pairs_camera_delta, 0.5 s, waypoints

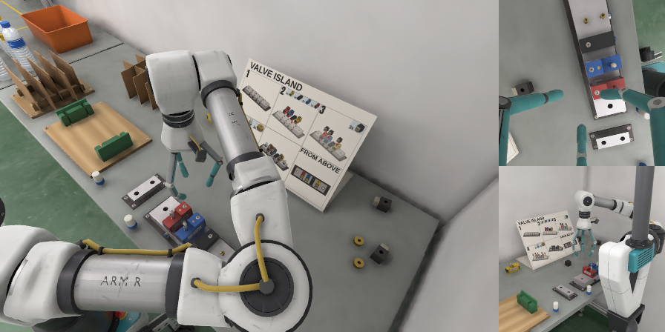R -140 44 688, -3 66 75, -100 4 -8, 62, tips 0 -38 199, 33 19 199, -32 18 199. Base. Camera 696, 2 -66 -75

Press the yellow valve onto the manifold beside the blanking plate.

position x=-17 y=-52 z=+38 rotation rx=+1.5 ry=-28.7 rz=-32.6 grip=+1 thumb thumb_x=+0 thumb_y=+0 thumb_z=+0 index index_x=+0 index_y=+0 index_z=+0 middle middle_x=+0 middle_y=+0 middle_z=+0 | base forward=+0 left=+0 turn_left=+0.0
